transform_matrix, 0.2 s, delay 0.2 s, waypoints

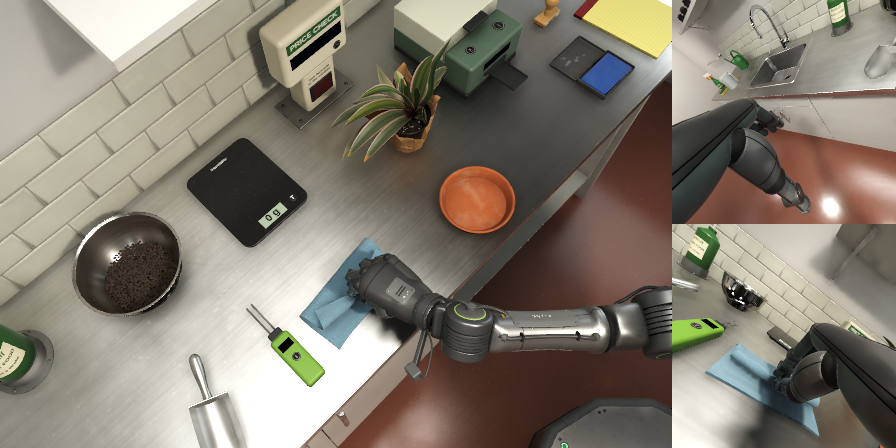R 704 -367 948, 40 -30 -87, 69 -53 50, 0, tips 19 44 148, 25 62 150, 10 62 151, -15 58 145, -33 59 130. L 729 266 1124, 0 0 -100, -100 0 0, 114, tips 18 13 147, 25 -124 148, 5 -124 149, -15 -125 145, -33 -123 122. Camera 655 -10 2009, 8 -42 -90, -100 -2 -8
right matrix: 0.606 0.690 0.396 0.704 0.796 -0.526 -0.300 -0.367 0.001 0.497 -0.868 0.948; gripper: 0.000; thumb: 0.019 0.044 0.148; index: 0.025 0.062 0.150; middle: 0.010 0.062 0.151; ring: -0.015 0.058 0.145; little: -0.033 0.059 0.130
left matrix: 0.000 -1.000 -0.002 0.729 -1.000 0.000 0.001 0.266 -0.001 0.002 -1.000 1.124; gripper: 0.114; thumb: 0.018 0.013 0.147; index: 0.025 -0.124 0.148; middle: 0.005 -0.124 0.149; ring: -0.015 -0.125 0.145; little: -0.033 -0.123 0.122

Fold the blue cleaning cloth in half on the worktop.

right matrix: 0.614 0.763 0.203 0.702 0.789 -0.593 -0.161 -0.362 -0.002 0.259 -0.966 0.936; thumb: 0.024 0.088 0.126; index: 0.022 0.036 0.138; middle: 0.006 0.045 0.142
left matrix: 0.000 -1.000 -0.001 0.729 -1.000 0.000 0.001 0.266 -0.001 0.001 -1.000 1.124
